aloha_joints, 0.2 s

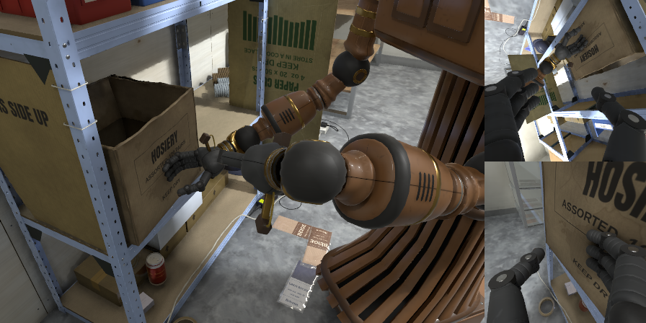R joints -2 7 64 131 -19 -49, 599 -255 606, 94 21 -27, 26 -95 17, 59, tips 0 -39 145, 23 38 147, 0 38 147, -23 38 147. L joints 10 0 101 59 -99 172, 499 40 831, 3 -85 -53, 90 -21 39, 76, tips 0 48 145, 23 -46 147, 0 -46 147, -23 -46 147. Torso joints 697. Camera 680 536 1204, -26 -78 -57, -95 32 0
[0.171, 0.002, 1.767, 1.036, -1.734, 3.003, 0.60, 0.000, 0.048, 0.145, 0.023, -0.046, 0.147, 0.000, -0.046, 0.147, -0.023, -0.046, 0.147, -0.030, 0.127, 1.126, 2.290, -0.325, -0.855, 0.47, 0.000, -0.039, 0.145, 0.023, 0.038, 0.147, 0.000, 0.038, 0.147, -0.023, 0.038, 0.147, 0.697]

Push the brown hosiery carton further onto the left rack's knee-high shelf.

[0.127, 0.032, 1.809, 1.059, -1.709, 3.007, 0.61, 0.000, 0.048, 0.145, 0.023, -0.047, 0.147, 0.000, -0.047, 0.147, -0.023, -0.046, 0.147, 0.021, 0.150, 1.063, 2.295, -0.346, -0.844, 0.48, 0.000, -0.039, 0.145, 0.023, 0.039, 0.147, 0.000, 0.039, 0.146, -0.023, 0.040, 0.147, 0.697]
